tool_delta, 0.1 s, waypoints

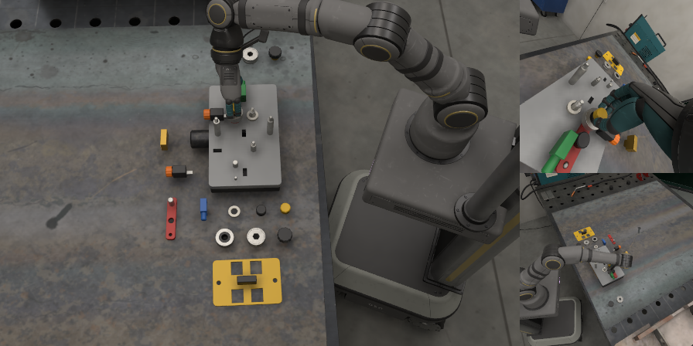R -47 1119 684, 0 100 0, 0 0 -100, 15, tips 14 26 104, 20 54 105, 5 53 105. Base. Camera 1215, 1 91 42, 100 -1 0

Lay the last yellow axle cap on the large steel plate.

R503495485500500500485t500510497i498493498m500495499 B501500500
